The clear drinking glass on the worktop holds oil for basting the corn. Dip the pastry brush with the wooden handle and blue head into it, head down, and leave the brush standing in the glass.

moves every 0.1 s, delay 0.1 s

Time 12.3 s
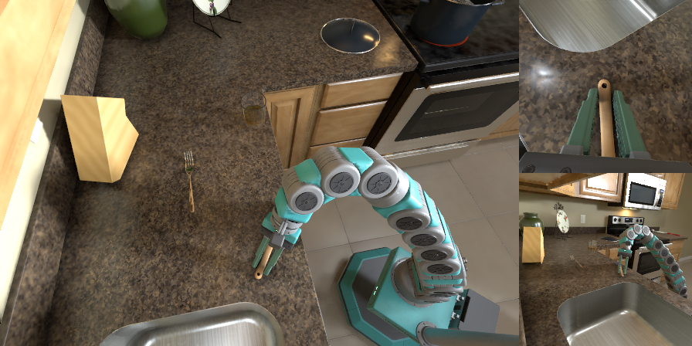C561 R497664273464579450415494552019e577631301

hold
R501498500
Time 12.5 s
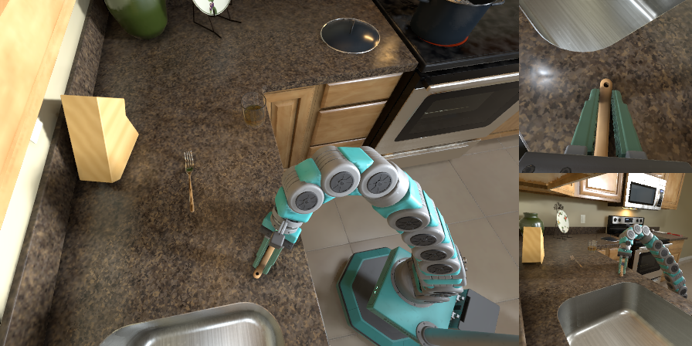C561 R496664273464579450415495552017e577631301

R502492501500500502500
R501485502500500504500
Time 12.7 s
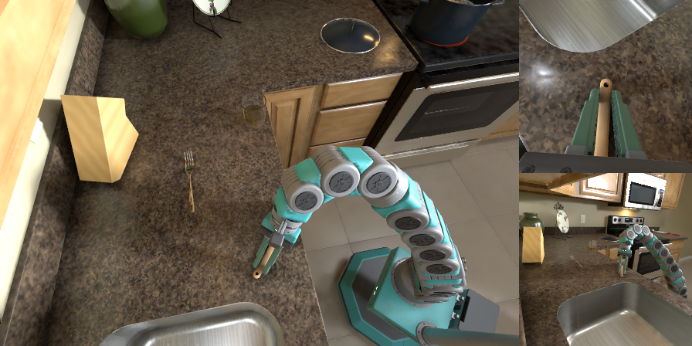C561 R496663273464579450415494552017e577631301

R500478505500500506500
R500475507500500507500
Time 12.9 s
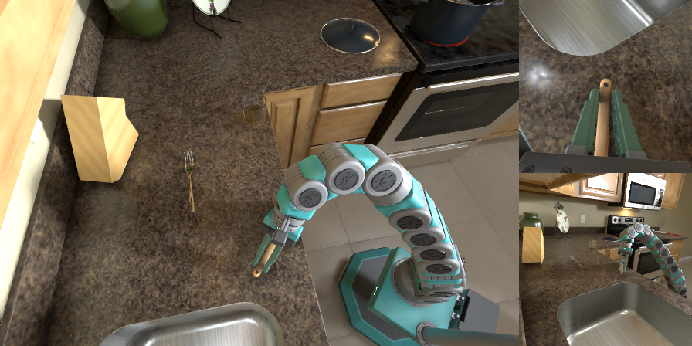C561 R496659274461577450415491552017e577630301

R500476507499500507500
R501480505499500506500
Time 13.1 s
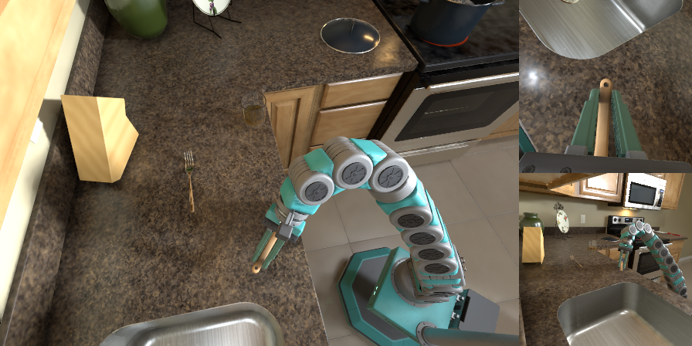C561 R496654275457575450416487552017e578630302

R501489503500500504500
hold
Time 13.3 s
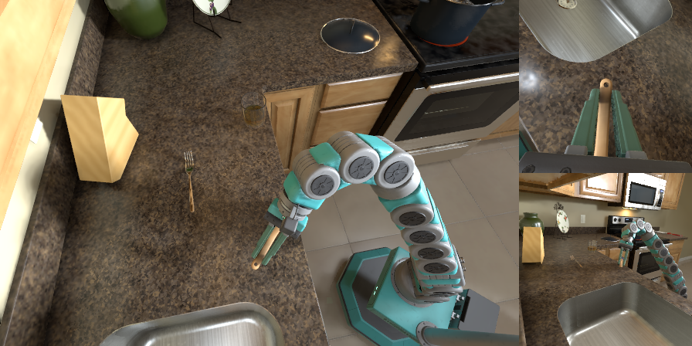C561 R496650277454573450416484552017e579630303

R501498500
hold
